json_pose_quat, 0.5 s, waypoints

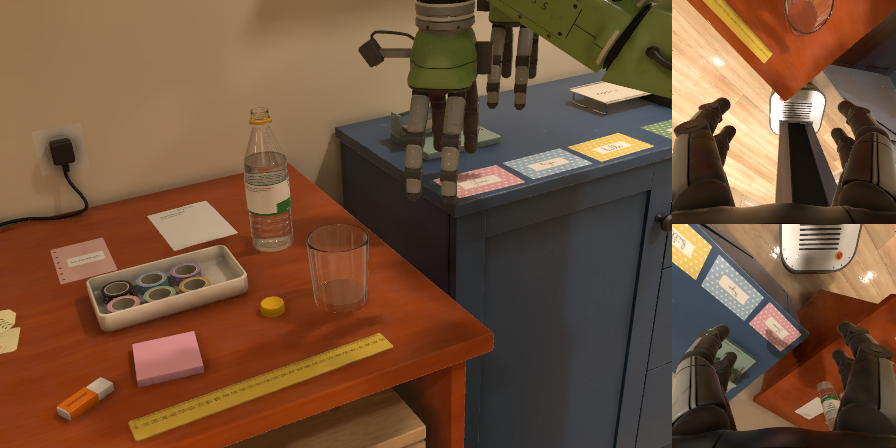R 339 -193 219, 0 -2 -100, -1 100 -2, 121, tips 18 -69 147, 18 69 147, -18 69 147, -18 -69 147. L 370 123 219, 0 0 -100, 2 -100 0, 121, tips 18 68 147, 18 -68 147, -18 -68 147, -18 68 147. Camera 200 905 546, 32 -84 -44, -94 -33 -6
{"right": {"position": [0.339, -0.193, 0.219], "rotation": [0.001, 0.007, -1.000, 0.009], "gripper": 0.121, "thumb": [0.018, -0.069, 0.147], "index": [0.018, 0.069, 0.147], "middle": [-0.018, 0.069, 0.147], "ring": [-0.018, -0.069, 0.147]}, "left": {"position": [0.370, 0.123, 0.219], "rotation": [0.000, -1.000, -0.012, 0.000], "gripper": 0.121, "thumb": [0.018, 0.068, 0.147], "index": [0.018, -0.068, 0.147], "middle": [-0.018, -0.068, 0.147], "ring": [-0.018, 0.068, 0.147]}}

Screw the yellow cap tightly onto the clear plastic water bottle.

{"right": {"position": [0.350, -0.230, 0.193], "rotation": [0.005, 0.096, -0.989, 0.111], "gripper": 0.094, "thumb": [0.018, -0.054, 0.147], "index": [0.018, 0.054, 0.147], "middle": [-0.018, 0.054, 0.147], "ring": [-0.018, -0.054, 0.147]}, "left": {"position": [0.396, 0.120, 0.213], "rotation": [0.001, -0.985, -0.174, -0.002], "gripper": 0.086, "thumb": [0.018, 0.054, 0.147], "index": [0.018, -0.047, 0.147], "middle": [-0.018, -0.047, 0.147], "ring": [-0.018, 0.047, 0.147]}}
